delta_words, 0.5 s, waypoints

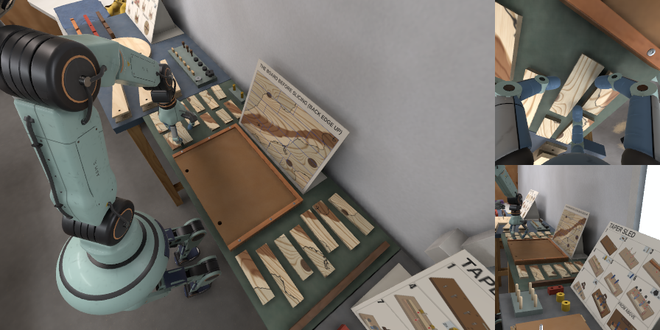R -256 678 584, 4 100 3, -83 5 -56, 58, tips 0 -37 139, 32 19 139, -32 19 139. Base. Camera 693, 0 84 54, 100 0 0

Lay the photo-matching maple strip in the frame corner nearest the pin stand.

R right 7 down 3 away 5 open 1t500500500i500500500m500500500 B500500500
